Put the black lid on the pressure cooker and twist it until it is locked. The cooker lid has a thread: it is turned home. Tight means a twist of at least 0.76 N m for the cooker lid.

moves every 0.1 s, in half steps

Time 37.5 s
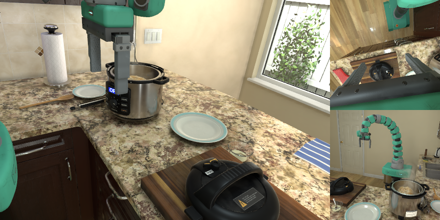C527 R478539352499600500443499582110e420462363

R500498500
R502496501500500497500
R506496502501500493500
R512496502503500487500
R520498501503500481500
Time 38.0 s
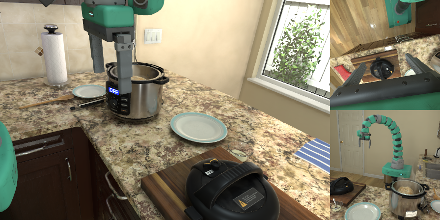C527 R480539353506600501443502582110e418462362

R526498501501502474500
R529498503502502467500
R533500504501502464500
R543500505500504463500
R560512506497506466500
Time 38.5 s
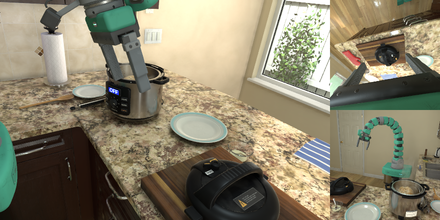C527 R491540354535594501449519584110e409462361

R582528509495508469494
R593542511492510475500
R592552512493510484490
R586556513495508490500
R582560512500504494490
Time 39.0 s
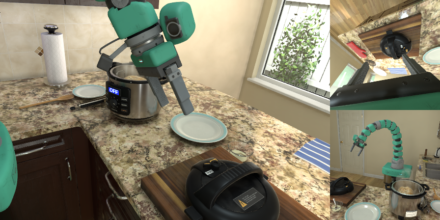C527 R514554357548587493459530586084e425470368

R581564513504500495500
R575568514508496496492
R574572518515490497500
R574572518524486499500
R573570520527486502500
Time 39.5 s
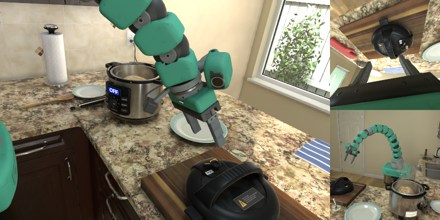C527 R535574362547588509452516586076e448484360

R568572521528484500500
R563564519524486499500
R552556513518490500503
R543546511511494499500
R535534508507498498500
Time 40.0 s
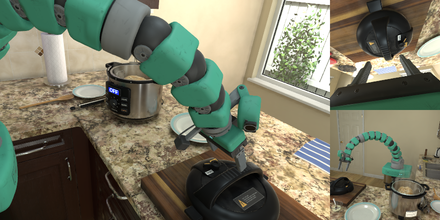C527 R550590366543585529444500583079e466505351

R522524508504498498496
R517510504
R510502501
hold
hold
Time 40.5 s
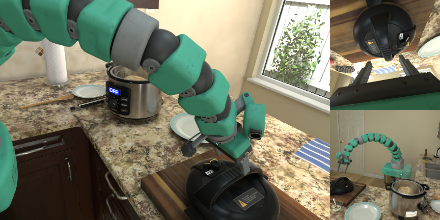C527 R553592367544585530443500582075e470510352

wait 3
R498496499
R498494499
hold
hold
R499498502
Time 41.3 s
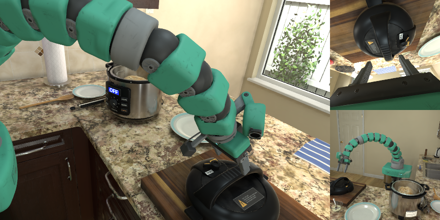C527 R553592367544585530443500582075e470510351

R502504504
R508514509
R515528516
R520540522
R523546525
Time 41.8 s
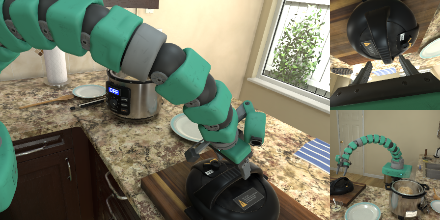C527 R557600371543585530443500582075e474515355

R526546522
R523540519
R520538517
R515528513
R512520510498500499486
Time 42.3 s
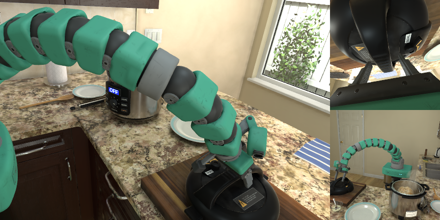C527 R563611376543585530443500582075e481525360

R508512506
R503506505
hold
hold
R498496499500500500460
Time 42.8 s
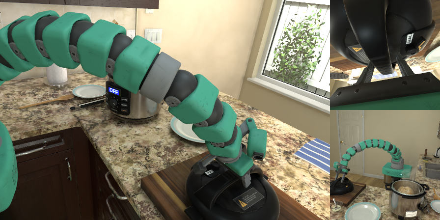C527 R564613376544585530443500582046e482527362

R498498499500500500460
R499498502500500500464
hold
R500496500
R500490500
R500480500
R497462500
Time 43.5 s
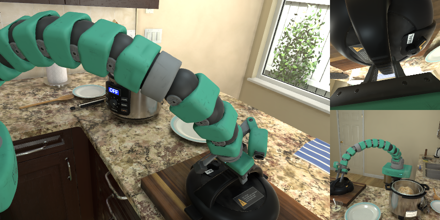C527 R564612377543585529443500582036e482527362

R497446497501500498500
R495434496
R498438496
R500450497
R500468497
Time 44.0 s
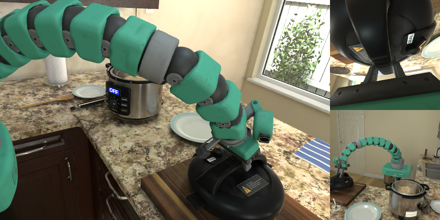C527 R564600376543585529443501582036e480519362

R498480499
hold
hold
hold
R497488497503500500500
R496486499
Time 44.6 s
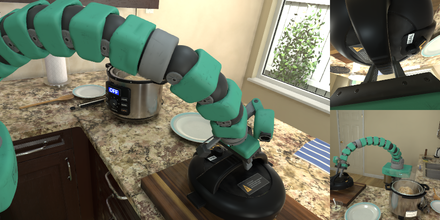C527 R564599376544585530443500582036e479519361

R494478500
R492468506
R488454511500502500500
R483442520500504500500
R474432533503504500500
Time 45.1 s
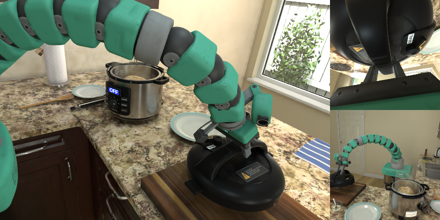C527 R561590380544585528445501584036e476512363

R468426544503506500500
R462420554502506501500
R456422565502506501500
R452430572502508501500
R447438578502508501500
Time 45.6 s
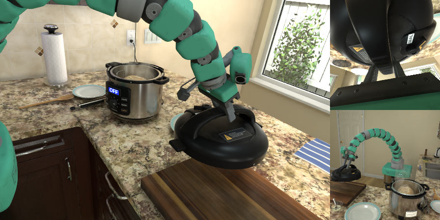C527 R551573397547585525453501588036e465495373

R448444579502510501500
R447448581502510501500
R443454583503510503500
R442458584502510501500e449464582
R443462586502510501500e448470587
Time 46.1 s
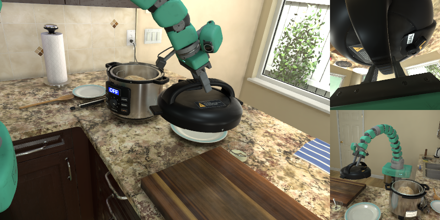C527 R537563419549585519463501593036e451483393

R443466588502510501500e446476580
R441468589503512500500
R441472589502512501500
R441476589502510501500
R443476588503510500500
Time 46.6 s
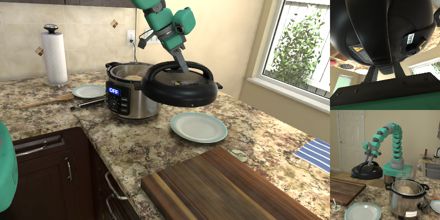C527 R522557443551585512476501597036e435479416

R442478587503510500500
R442478587502510501500
R443482588501510498500
R442484590501510498500
R442486590503510500500
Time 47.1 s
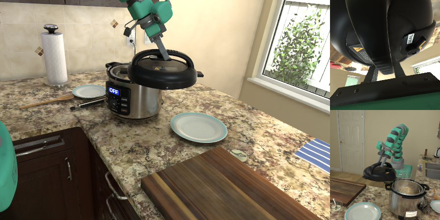C527 R506555468551586505488501599036e420482436

R442490587503510500500
R443492588504508498500
R442492590503508500500
R443494588503506500500
R443498588504506498500
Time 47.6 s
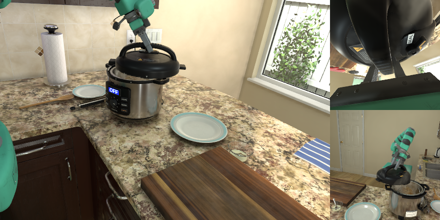C527 R491555492552586500497501600036e412489451

R447502581504506498500
R455504575
R460506563503502500500
R466506552
R476506540
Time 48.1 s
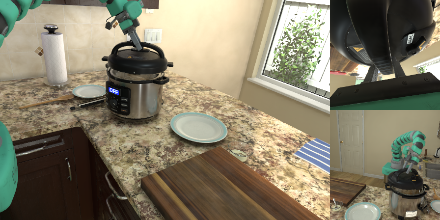C527 R480559510552586498501501600036e412498460

R481504529503502500500
R487500515
R495496509
R497492500
R497488497501500498500
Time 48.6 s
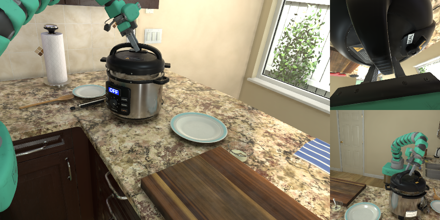C527 R477562514552586498502501600036e413501462

hold
hold
hold
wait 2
R498488499
hold
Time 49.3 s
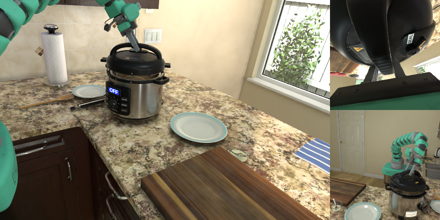C527 R477561514552585498502501600036e413501462

R497488497
hold
hold
R498494499
R498500499
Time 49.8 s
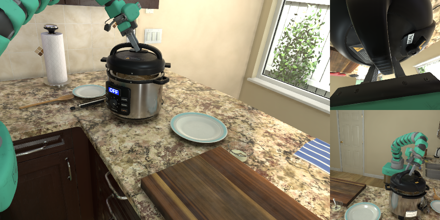C527 R478562514552585498502501600036e413501462

R497502497
R495500496500502500500
R496500499
R497500500
R497498497
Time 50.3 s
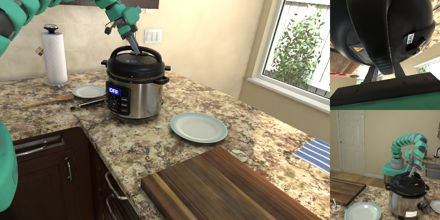C527 R478565514552585498503501600036e413503463

R495496496
R494496500
R497496500
R497496500e504506498
R496498499
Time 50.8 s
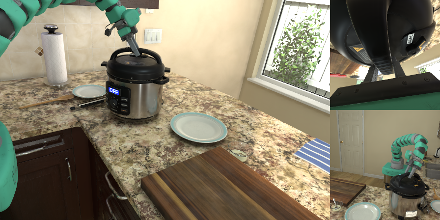C527 R478567514552586497503501600036e414504463

hold
R497498497
hold
R498498499
hold
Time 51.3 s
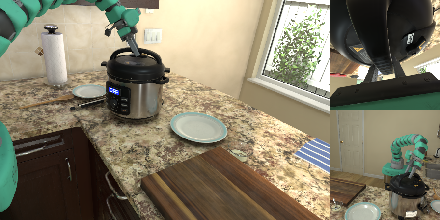C527 R478567514552586497503502600036e414504463

hold
R497496497504502498500
R497494497504506498500
R497494497507512498500
R498494499511514496500
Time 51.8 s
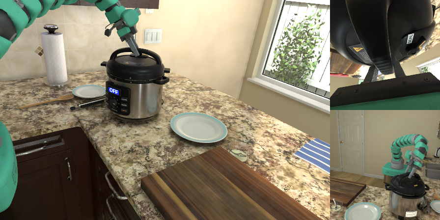C527 R477567513552585495507501600036e414505463

R497496500514520496500
R496496502517526496500
R498494496517534496500
R498494493518538494500
R501494490518540494500
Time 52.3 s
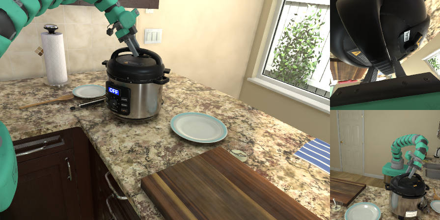C527 R478567514553584497525487596038e412504464

R499490492512540495500
R500494494515534494500
R500494494516538493500
R500494494510538495500
R500494494505536497500
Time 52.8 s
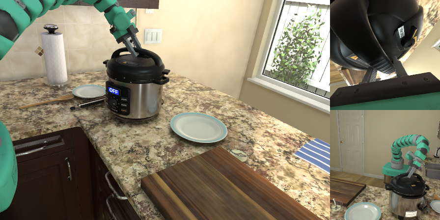C527 R478567514555583491547478586043e413506466

R500492494504532498500
R500492494504530498500e522514521
R500492494504526498500e514508520
Re509506521
R497492495501520498500e512508520
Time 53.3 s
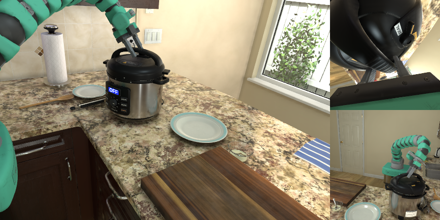C527 R478567513554583487555477580047e415506468

Re513510516
hold
hold
R498494496500510500500
R497494497500500500500
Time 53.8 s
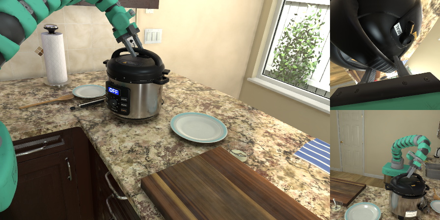C527 R478567513554583487555476580047e415506468

R497496500500484500500
R497496503497474500500
R496496505496470502500
R493498505496468502500
R495498506497470500500
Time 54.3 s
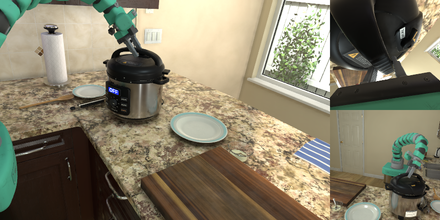C527 R478567514556583501532477592038e407501464

R496496505499470502500
R496496505497472503500
R495496506497472500500
R496496507497472497500
R498496506500474497500
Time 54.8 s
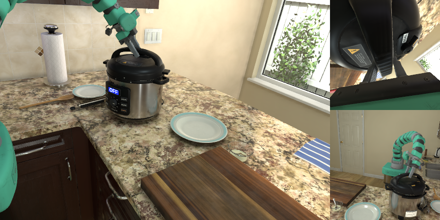C527 R478567515553584511513479597040e405497462

R498496506500478497500
R498496506500482497500
hold
hold
R499496504500478497500
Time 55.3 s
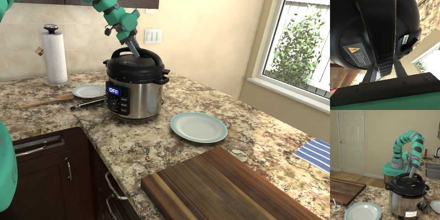C527 R478567515552584514509478597041e405496461

R498496506500470497500
R499496504498470496500
R499496504498470496500
R499496504498470496500
R499496504498470496500
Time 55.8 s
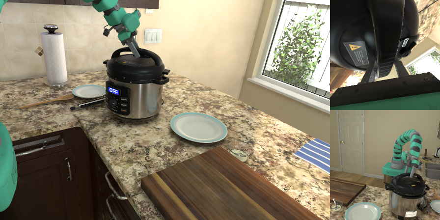C527 R477567515549584522495478597046e405493459

R500496503498474496500
hold
R500496503498482496500
hold
hold
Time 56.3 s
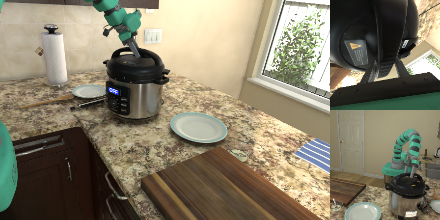C527 R477567516548584524490478597047e406492458

R500500503500480494500
R499502502500478494500
R497504500498474496500
R497504500495472496500
R496504502495470496500
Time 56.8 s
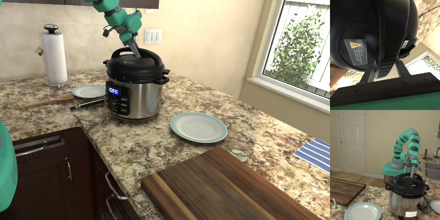C527 R477567516547584528485477596050e406491456

R496504502497468495500
R496504502497468495500
R497504500495470493500
hold
hold
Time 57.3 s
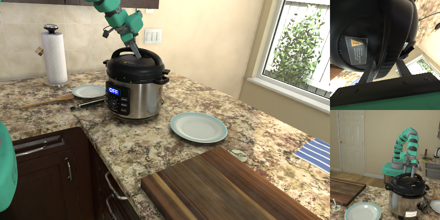C527 R477567516545584532477476594053e408490455

R496500499495478496500
R494498500498476496500
R494494500500478497500
R493492499500478497500
R493490499
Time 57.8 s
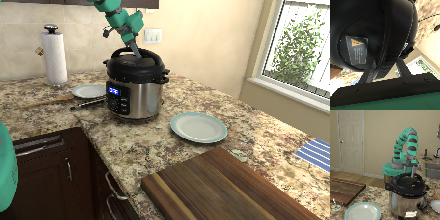C527 R477567516544584533475476594054e408489454

hold
hold
R494496500501476496500
R496500502501474496500
R496500502500470497500
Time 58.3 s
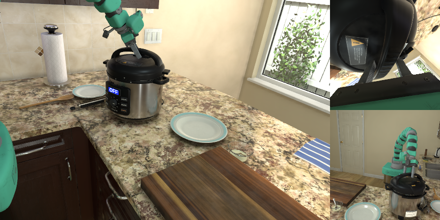C527 R477567516543583535473475593055e409489453

R496502502498464496500
R496502502497462495500
R494502500495462493500
hold
hold
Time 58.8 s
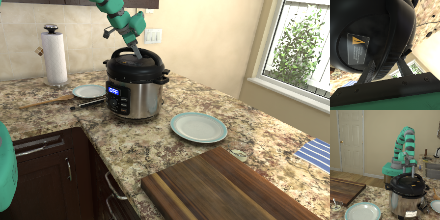C527 R477567517538583540466473590058e413487451

hold
hold
R494504498495472493500
hold
R496504499
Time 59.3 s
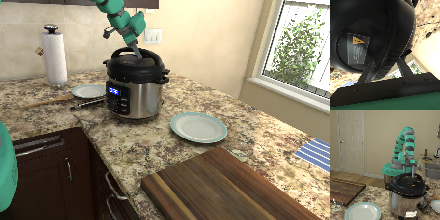C527 R477567517538583540465473590058e413487450

R497504500
R497504503
hold
hold
R497504503495472490500
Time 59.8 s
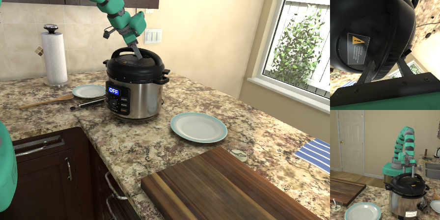C527 R476568517537583540464473589059e414487450

R497504500
R496504499494474492500
R494504498
hold
hold
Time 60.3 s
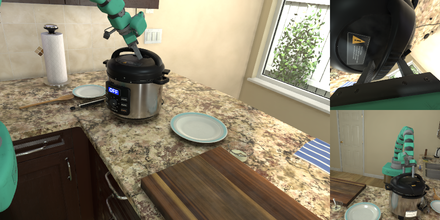C527 R477568517537583542462472588060e415487449

R496502499492476491500
R497502500
hold
R499502502
R497502500
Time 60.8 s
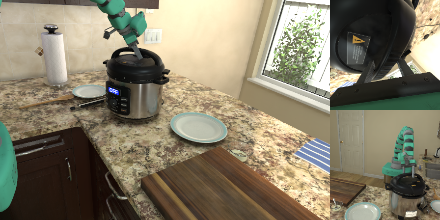C527 R477568517536583542462472588060e415487449

R496502499494476492500
R494502498
R494502495
hold
R495502496
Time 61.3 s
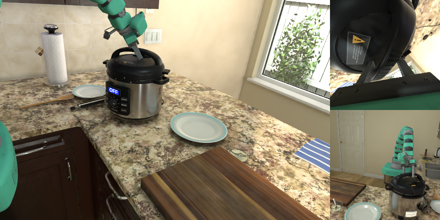C527 R476568517536583543461472587061e415486448

R496502499492478491500
R497502500
hold
R499502502492476491500
R497502500
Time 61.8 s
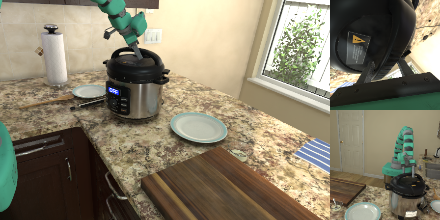C527 R476568517535583543460472587061e416487449

R496502499
hold
hold
R495500496
hold
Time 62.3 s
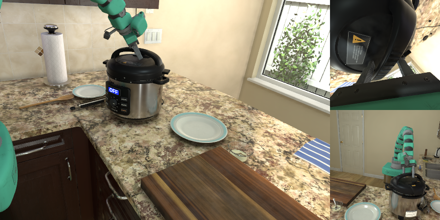C527 R476568517535583543460472587061e416486448

hold
hold
R496500499494476492500
R499500502
hold
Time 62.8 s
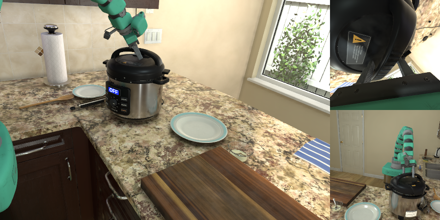C527 R476568517535583543459472587061e416487449

hold
hold
R496500499495476490500
R495500496
R494500495
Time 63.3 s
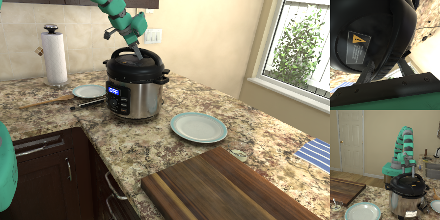C527 R476568517535583544458472587062e416486448

hold
R495498496
R497498497
R497498500
R499498502494476492500
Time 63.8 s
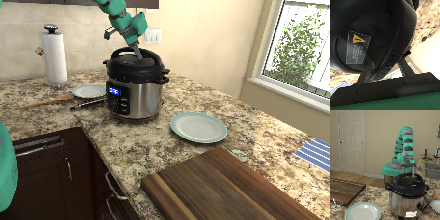C527 R476568517534583544458472586062e416486448

hold
hold
R497498497
R495498496
hold
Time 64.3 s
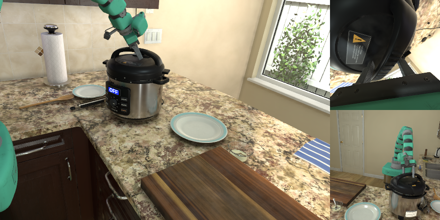C527 R476568517534583544457472586062e417486448

hold
hold
R497498497495476490500
R499498502
hold
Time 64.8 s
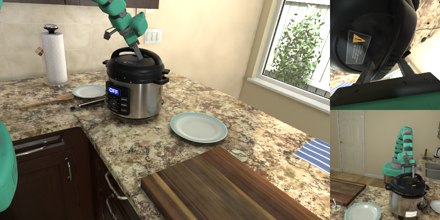C527 R476568517534583544457472586063e417486448

hold
hold
R498498499492476491500
hold
hold
